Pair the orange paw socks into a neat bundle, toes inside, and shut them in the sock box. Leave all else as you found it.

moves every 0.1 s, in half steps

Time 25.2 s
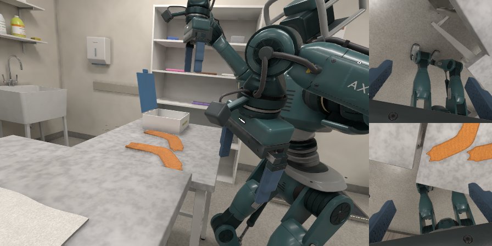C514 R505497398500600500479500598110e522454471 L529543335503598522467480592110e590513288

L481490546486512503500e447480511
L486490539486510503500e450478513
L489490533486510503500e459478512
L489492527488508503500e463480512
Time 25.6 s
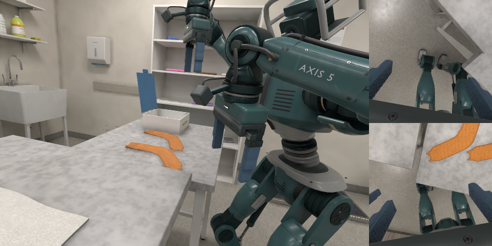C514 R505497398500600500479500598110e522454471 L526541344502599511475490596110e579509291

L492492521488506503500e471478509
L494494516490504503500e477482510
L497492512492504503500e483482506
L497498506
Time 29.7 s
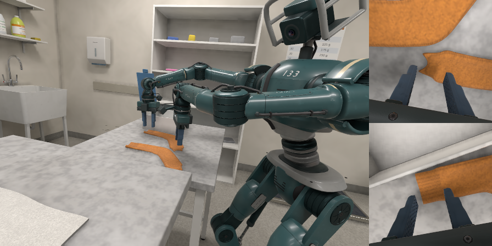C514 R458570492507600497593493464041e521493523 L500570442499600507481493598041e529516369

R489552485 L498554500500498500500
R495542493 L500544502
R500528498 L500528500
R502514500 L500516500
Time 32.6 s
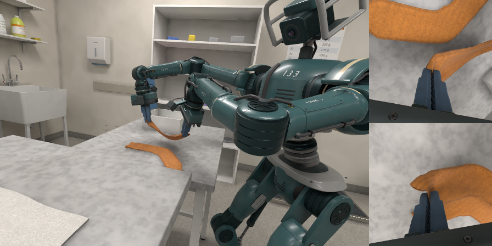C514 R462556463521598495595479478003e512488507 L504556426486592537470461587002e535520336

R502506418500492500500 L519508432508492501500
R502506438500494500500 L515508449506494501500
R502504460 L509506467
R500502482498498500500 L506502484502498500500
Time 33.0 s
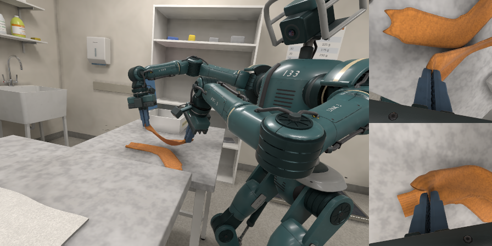C514 R463557449521598496596478482003e509489499 L508558415484590541466456583002e542522323

hold
hold
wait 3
R497502494 L494504495
R489506487502500502500 L487508489
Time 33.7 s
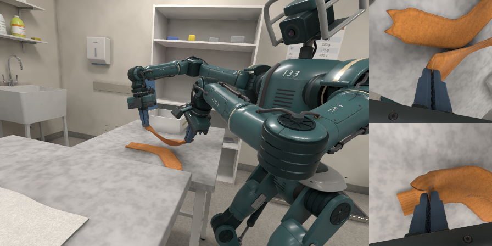C514 R462558449521598496596478482003e509489498 L508558414484590541466456583002e542523323

R480518478 L478520478
R475530471 L473532469500500502500
R475540471 L473540469
R477540474 L477542474
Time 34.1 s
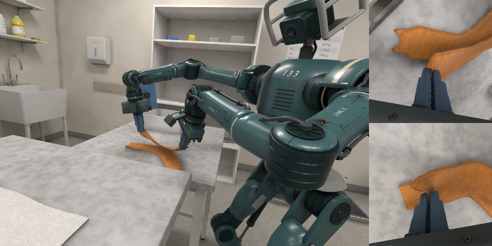C514 R458563443521598497596479482003e506494489 L503564409483590541467456583002e545525320

R478538478 L480540478
R482538480 L484538478
R485536484 L486536482
R487534487 L487534485
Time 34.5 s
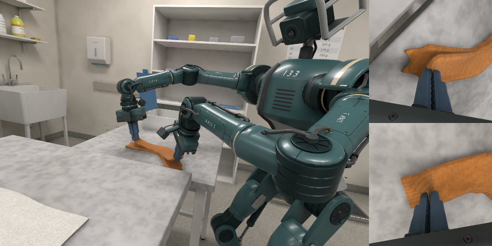C514 R454571439521598496596479482003e504500481 L499572404483590541466456583002e548529318

R491526491 L491526491
R495518493500500502521 L495516493498500500522
L498508498
L500502500500500500500
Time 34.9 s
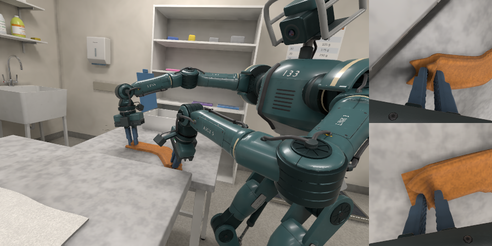C514 R453575437520598496596480482018e504503478 L498576403483590540467457584017e548530318

hold
hold
hold
R498492502 L500492496
R496480500 L503480490
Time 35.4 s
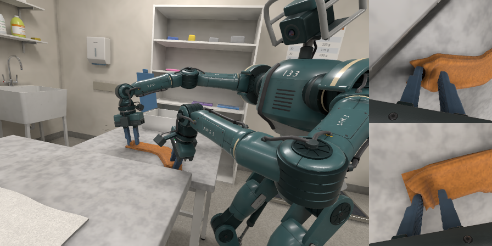C514 R453575437520598496596480482024e504503478 L498575403483590540466456583024e548530318

R498464496502502500500 L510462481e504474480
R505454490502506500503 L519448470498500500506
R522452478504514502500 L529438451496500498500
R540456464503522506508 L540432438494500497511
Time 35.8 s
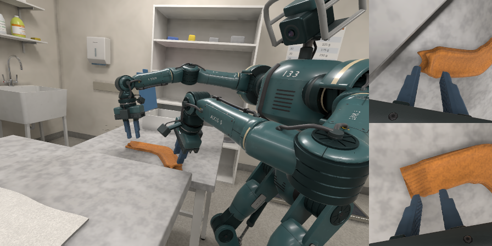C514 R453567436520598497596480479027e504497480 L501567398483590540466457584030e551524312

R557466450507532509500e510444523 L550432425492500497500
R568476441509542511506 L557436417492500495507
R575488435511552513500 L561446410492500495500
R575494437511556513506 L566458406490500495509
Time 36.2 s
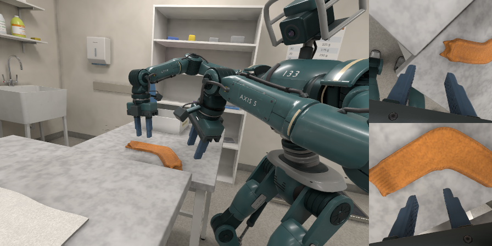C514 R468561423510599499586491449039e506486483 L513552379485593534465463586045e563516300

R575498437511558515500 L568470400488500495500
R575500435511558515504 L571480397488500495509
R573504437511554513500 L571488395488500495500
R570506441509548511503e515466431 L571490397488502495508
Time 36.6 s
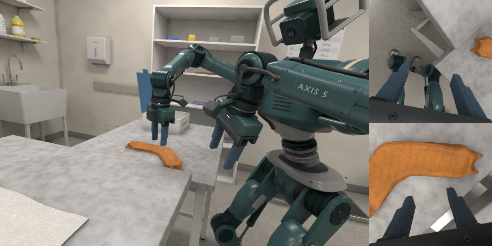C514 R482561412501600504563503422049e509478474 L526547361487595528464469588063e584511289

R566508446507538509500 L571488395489502493500
R559508452505526507500 L571488397491500493507
R544508464504516504500 L568490402490500495500
R528506479502510502500 L561492414490500495500
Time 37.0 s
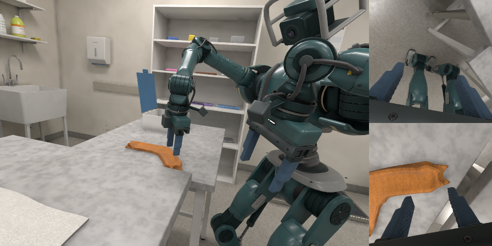C514 R496563400496599510540511409052e512473461 L542545337491597521463478590077e609505286

R511502491500506500500 L545492436492500497500
R502500496 L526494458494500497500
L512498479
L505500492498500498503
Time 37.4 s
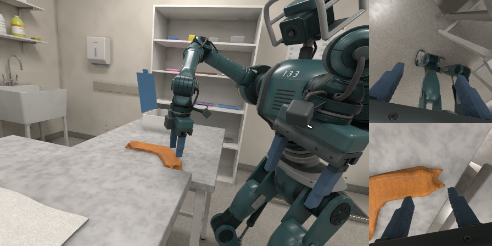C514 R498563399496599510538511408052e512473460 L549543327493598517463482591077e620502287

hold
L500500500500500500500
hold
hold
R500504502
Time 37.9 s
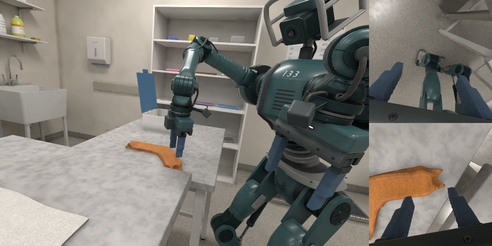C514 R498563399496599510538511408052e512473460 L549543327493598517463482591080e620502287

R500518504
R499536506502500500500
R500552504
R500560504
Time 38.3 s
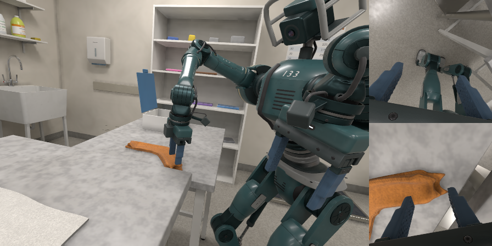C514 R498571400496599511538512408052e511477459 L549543327493598517463482591080e620502287

R500552504
R500536502
R498520500500500502500
R500510500
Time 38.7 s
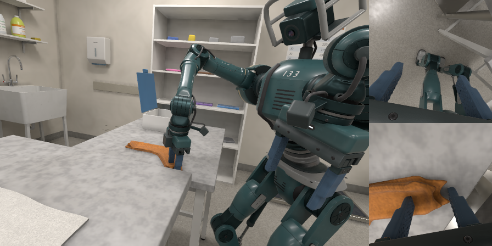C514 R497578400496599511538512408052e510482457 L549543327493598516463482591080e620502287

R500506500
hold
hold
R497506506504500500489
R497504512506500501477
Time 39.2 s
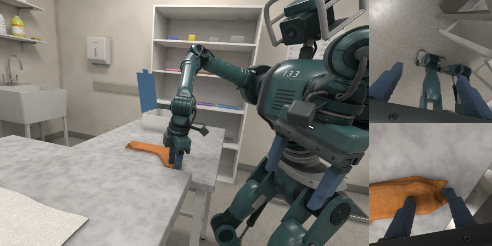C514 R497578400495599511538512408042e510481457 L549543327493598517463482591080e620502287

R494504518510502503500
R492504519514502505480 L498500502
R492502517518500506500e502508482
R492502517519500506490e500514484
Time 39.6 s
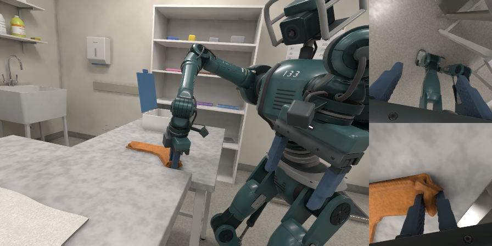C514 R496578404492597521537522410014e510482455 L549543327493598517463482591080e620502287

R492502515516500506491e499512488
R495500514512500505495
R497500510
R500498504
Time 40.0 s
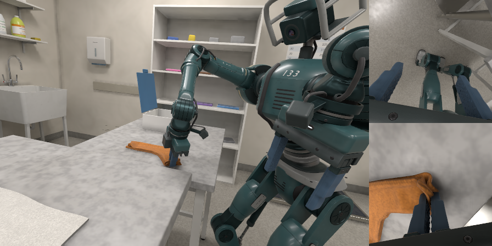C514 R495578406489596527536530412005e510483453 L549543327493598517463482591080e620501287

R500492502494500497500
R498482504486498495500
R495470510479496490490
R492460517471496487500
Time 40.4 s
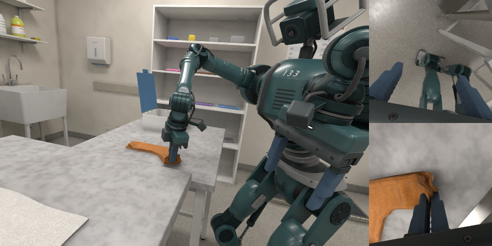C514 R495573407494598516539518410004e509480460 L549543327493598517463482591080e620501287

R487458525467492487500
R483464530465490484500
R480472536466488482500
R478482542468488483500
